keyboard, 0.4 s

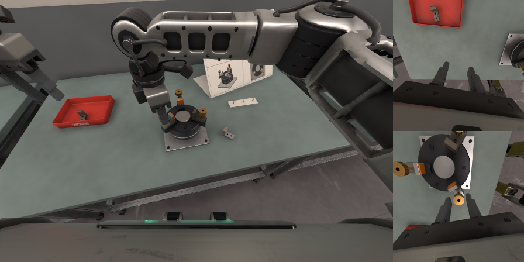R -103 298 265, 0 100 0, 43 0 -90, 34. L -369 212 257, 0 100 0, 100 0 -1, 45. Base. Head 0 55. Camera 1295, 0 82 57, 100 0 0

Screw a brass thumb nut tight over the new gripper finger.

R> x8
